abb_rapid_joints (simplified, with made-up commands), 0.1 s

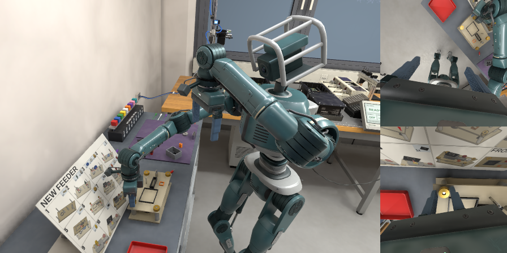R joints 71 2 -69 38 -117 88 52, 604 -64 86, 0 1 -100, -30 -95 -1, 31. L joints 118 27 -77 88 -63 115 -109, 403 105 476, 0 0 -100, 0 -100 0, 110. Torso joints 453. Base. Camera 721 656 824, -39 -79 -48, -91 41 5
T_ROB_R: MoveAbsJ [71.4,1.5,-68.9,38.5,-116.9,87.5,51.6], v10, fine, tool0;
T_ROB_R: g_MoveTo 30.9;
T_ROB_L: MoveAbsJ [118.4,26.9,-76.5,88.5,-62.8,115.2,-109.0], v10, fine, tool0;
T_ROB_L: g_MoveTo 110.0;
Set_torso [453.3];
Set_base [0.0,0.0,0.0];

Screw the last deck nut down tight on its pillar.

T_ROB_R: MoveAbsJ [72.0,1.6,-70.6,38.2,-115.3,87.1,32.8], v80, fine, tool0;
Set_base [0.0,0.1,0.0];
